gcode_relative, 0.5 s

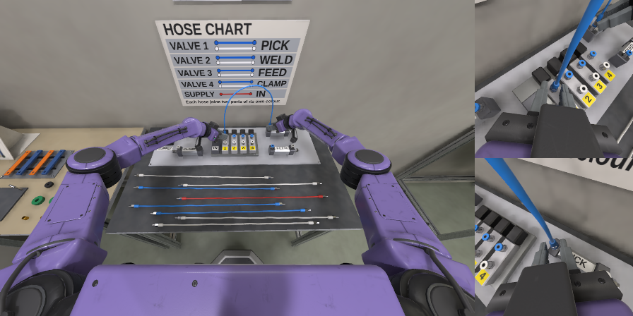R 768 -184 80, 54 47 -70, 66 -75 0, 26. L 700 75 86, 47 -54 -70, -76 -66 0, 26. Base. Head 0 54. Camera 122 0 685, 58 0 -81, 0 -100 0

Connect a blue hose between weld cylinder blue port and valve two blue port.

T1 G91 G1 X-28.5 Y-24.5 Z19.2 A-8.8 B9.5 C6.0 S26.1
T2 G91 G1 X-22.6 Y29.2 Z18.4 A10.0 B8.1 C-4.8 S26.1
